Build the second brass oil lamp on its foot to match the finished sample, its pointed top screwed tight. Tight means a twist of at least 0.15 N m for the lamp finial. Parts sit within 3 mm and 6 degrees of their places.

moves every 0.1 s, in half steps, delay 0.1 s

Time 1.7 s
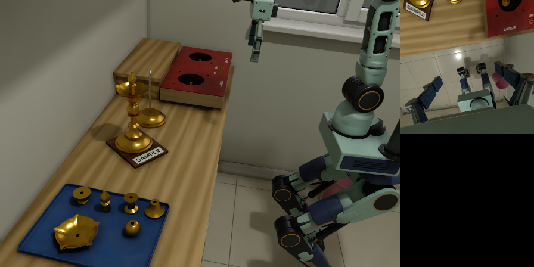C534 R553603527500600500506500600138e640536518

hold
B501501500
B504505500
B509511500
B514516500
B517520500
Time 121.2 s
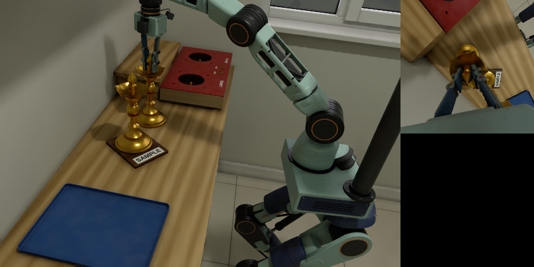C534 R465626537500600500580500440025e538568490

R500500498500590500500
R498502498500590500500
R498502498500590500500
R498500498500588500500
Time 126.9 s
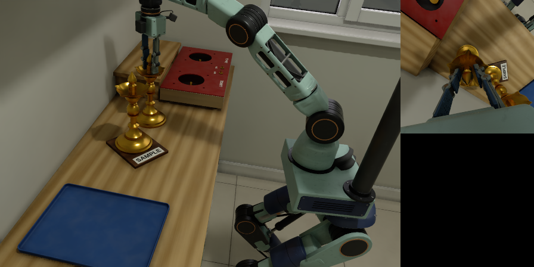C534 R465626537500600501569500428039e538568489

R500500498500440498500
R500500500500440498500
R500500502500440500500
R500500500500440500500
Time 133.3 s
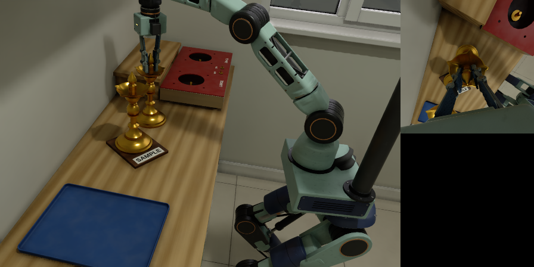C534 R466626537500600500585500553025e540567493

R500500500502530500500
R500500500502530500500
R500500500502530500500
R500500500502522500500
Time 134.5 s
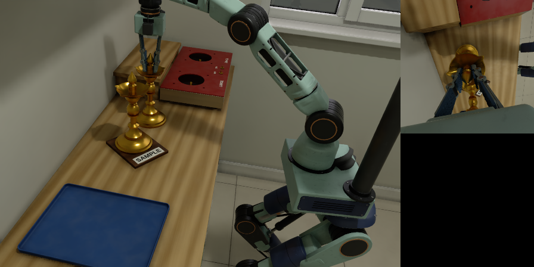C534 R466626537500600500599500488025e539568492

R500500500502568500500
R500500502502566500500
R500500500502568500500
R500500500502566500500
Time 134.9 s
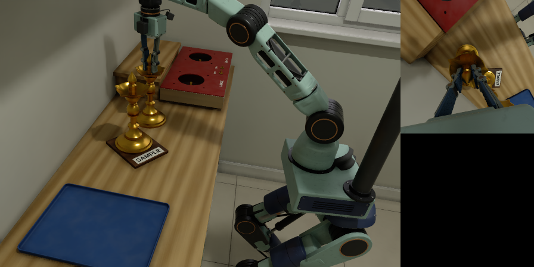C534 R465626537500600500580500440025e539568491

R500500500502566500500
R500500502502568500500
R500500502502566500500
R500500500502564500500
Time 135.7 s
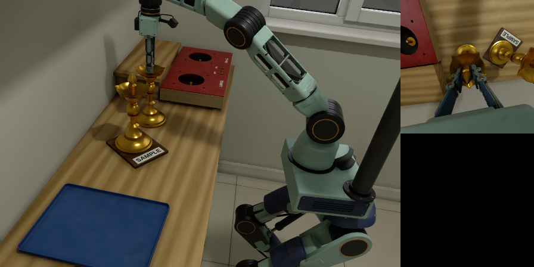C534 R465626537500600500493500400025e537569488

hold
hold
R500500500500500500515
R500500500500500500514
hold
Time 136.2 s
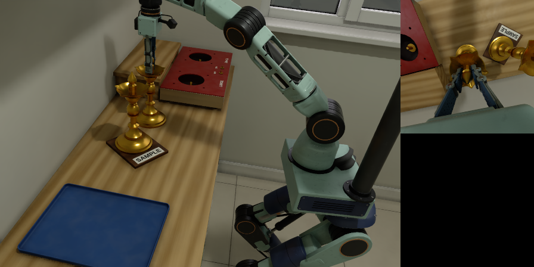C534 R465626537500600500487500401027e537569488

hold
hold
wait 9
R500500500500486500500
R500500500500462500500
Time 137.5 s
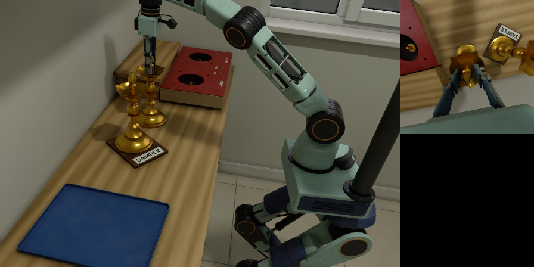C534 R465626537500600500487500401040e537569488

R500500500500446500500
R500500500500440500500
R500500500500438500500
R500500500500440500500
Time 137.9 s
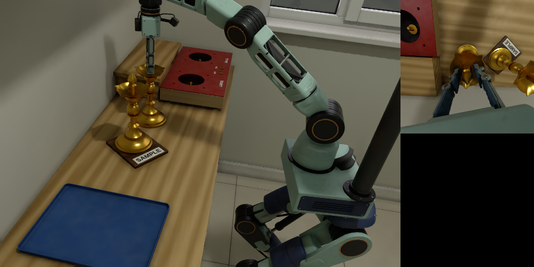C534 R465626537500600500524500403039e537569489

R500500500500440500500
R502500500500440500500
R502500500500438500500
R500500500500440498500
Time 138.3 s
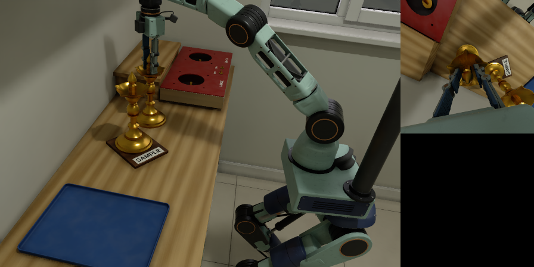C534 R465626537500600500565500424039e538568490

R500500500500440498500
R500502500500440500500
R500500498498440500500
R500500500500442500500
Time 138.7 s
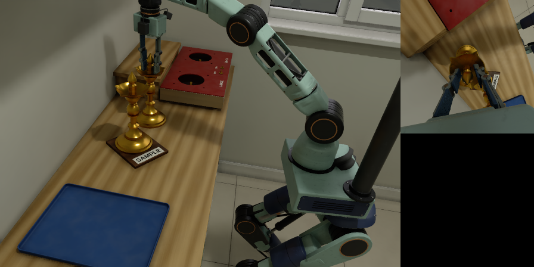C534 R465626537501600500590500456039e539568491

R500500500500440500500
R500498500500440500500
R500500500500440500500
R500500500500440500500
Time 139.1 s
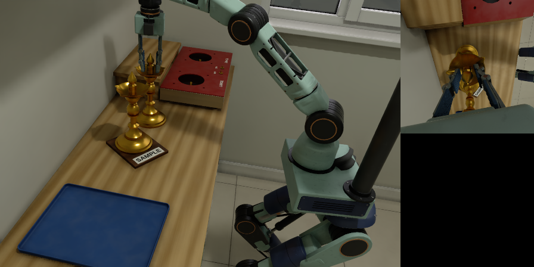C534 R466626537500600500600500507040e540568493

R500500500500442500500
R500500500500442500500
R500500500500440500500
R500500500500440500500
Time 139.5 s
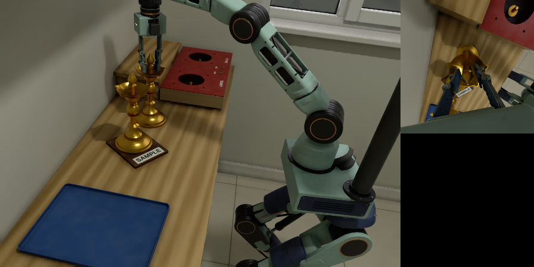C534 R466626537500600501586500550040e541567493

R500500502500440498500
R500500502500440498500
R500502500500440500500
R500500498500440500500
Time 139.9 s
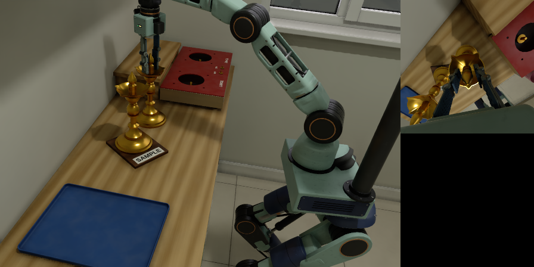C534 R466626537501600501559499581039e541567495

R500498500500438500500
R498500500500454500500
R500500500500478500500
hold
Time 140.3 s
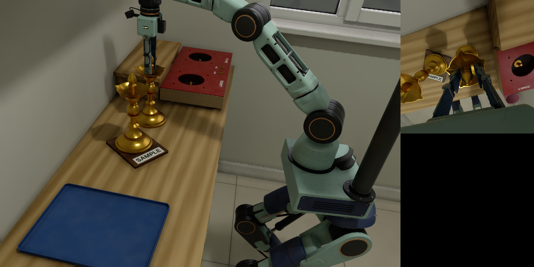C534 R466626537500600501515499599040e542567496

hold
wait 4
R500500500500500500461
hold
hold
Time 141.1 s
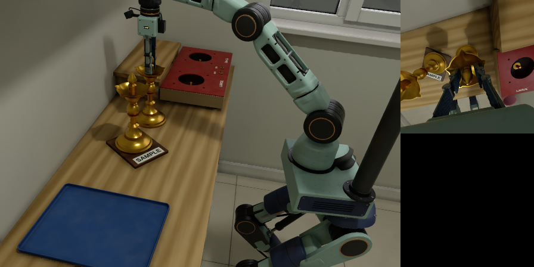C534 R466626537500600501513499599040e542567496

hold
hold
hold
hold
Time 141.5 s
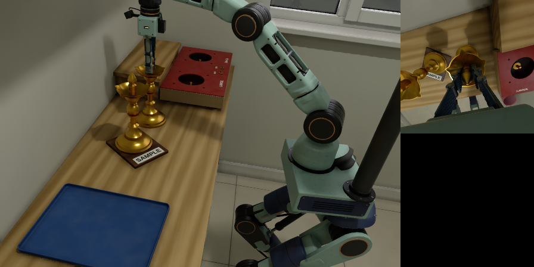C534 R466626537500600500513500599025e542567496

hold
R500500500500500500500
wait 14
R500500500500518500500
R500500500500550500500
R500500500500570500500
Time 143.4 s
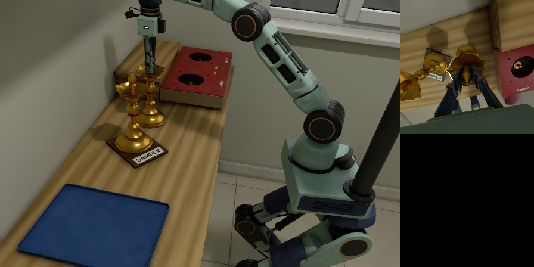C534 R466626537500600500515500599025e542567496

R500500500500576500500
R500500500500578500500
R500500500500580500500
R500500500500576500500
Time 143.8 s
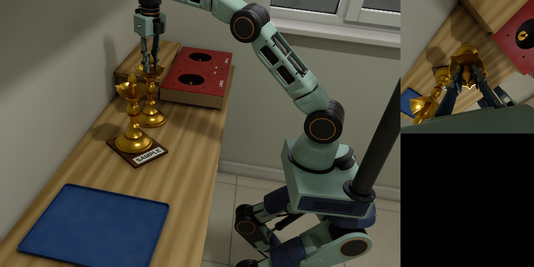C534 R466626537500600500563500578025e541567495

R500500500500576500500
R500500500500578500500
R500500500502578500500
R500500500502578500500
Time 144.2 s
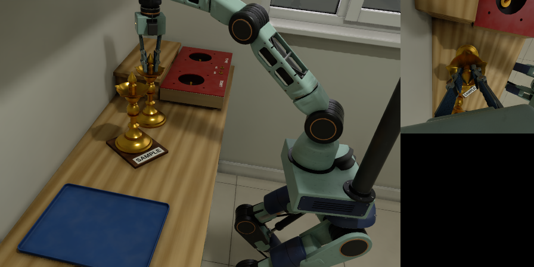C534 R466626537500600500596500529025e540568493

R500500500500578500500
R500500500500578500500
R500500500502578500500
R500500500502580500500
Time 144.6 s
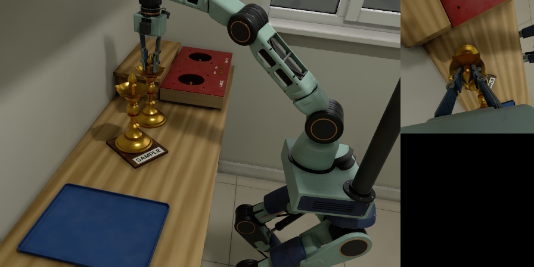C534 R465626537500600500593500464025e539568492

R500500500500580500500
R500500500500578500500
R500500500502578500500
R500500500502578500500
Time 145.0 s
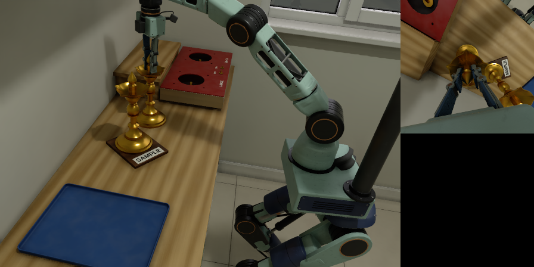C534 R465626537500600500562500421025e538568490

R500500500500576500500
R500500500500578500500
R500500500500560500500
R500500500500528500500
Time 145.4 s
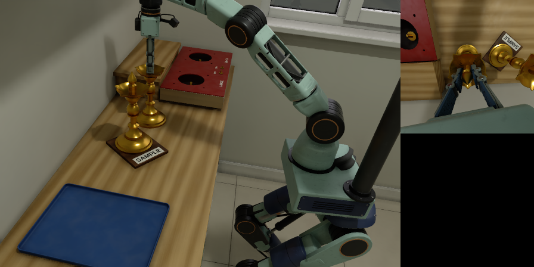C534 R465626537500600500499500400025e537568488

hold
hold
R500500500500500500515
hold
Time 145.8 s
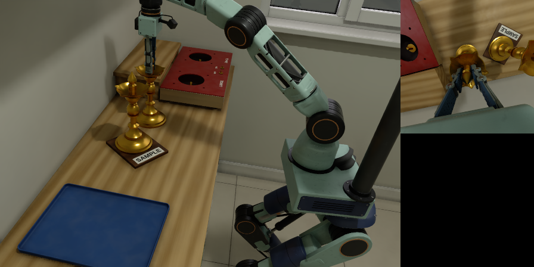C534 R465626537500600500487500401025e537569488

hold
hold
hold
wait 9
R500500500500486500500
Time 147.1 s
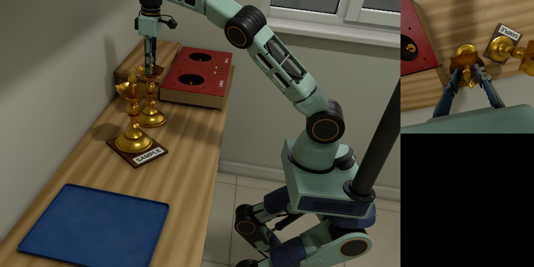C534 R465626537500600500487500401040e537569488

R500500500500462500500
R500500500500446500500
R500500500500440500500
R500500500500440500500
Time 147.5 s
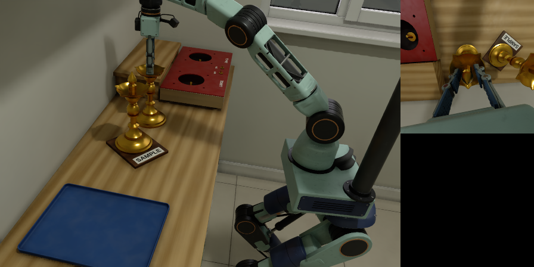C534 R465626537500600500512500401040e538568489

R500500502500440500500
R500500502500438500500
R500500500500438500500
R500498498500440500500
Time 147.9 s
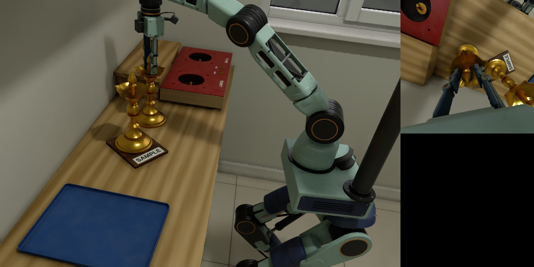C534 R465627537500600500550500413040e538568490

R500498500500440500500
R500500500500440500500
R500500500500440500500
R500500500500440498500
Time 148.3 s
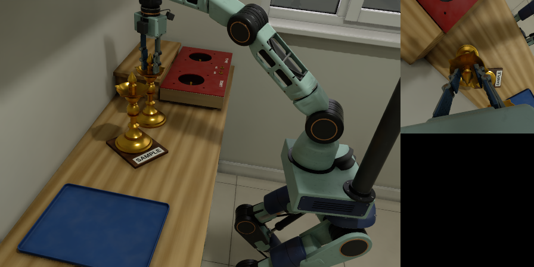C534 R465626537500600500587500450040e539568491

R500500500500440500500
R500502500500440500500
R502500498500438500500
R500500500500440500500
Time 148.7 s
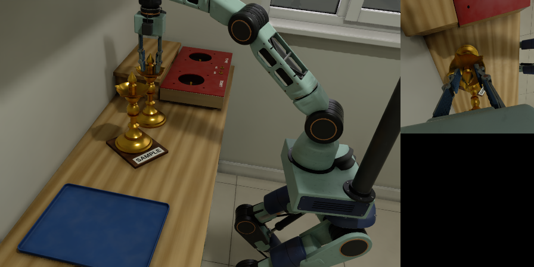C534 R466626537500600500600500495040e540568493

R500500502500442500500
R500500500500440500500
R500500500500440498500
R500500500500440498500
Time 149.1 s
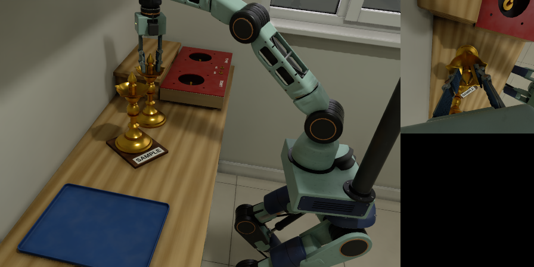C534 R466627537500600500592500540040e541567494

R500502500500440500500
R500500500500440500500
R500498500500440500500
R498500500500440500500
